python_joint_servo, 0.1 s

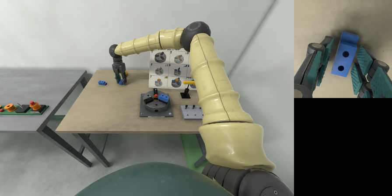R joints 113 23 56 80 -63 -72 -95, 872 -94 27, 0 0 -100, -63 -78 0, 39. Torso joints 530. Base. Head -21 44. Camera 127 -30 523, 67 -26 -69, -36 -93 0
arm.servo_j([1.979, 0.410, 0.976, 1.398, -1.108, -1.252, -1.666])
arm.gripper.move(0.039)
torso.move(0.530)
base.move(0.000, 0.000, 0.000)
head.move(-0.363, 0.765)

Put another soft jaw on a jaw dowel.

arm.gripper.move(0.000)
head.move(-0.361, 0.765)
